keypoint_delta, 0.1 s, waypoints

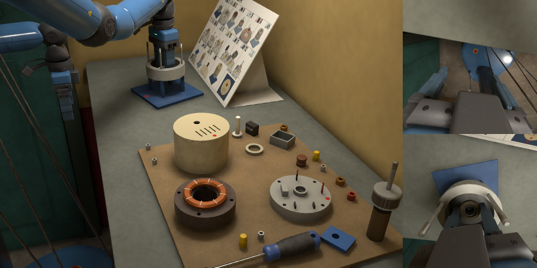R -116 465 1185, 0 100 0, 60 0 -80, 43. L -393 541 1060, 0 100 0, 27 0 -96, 94. Base. Camera 1406, 0 51 86, 100 1 0

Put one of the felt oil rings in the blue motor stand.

R501505499505499494495500507 L501500500 B500499500
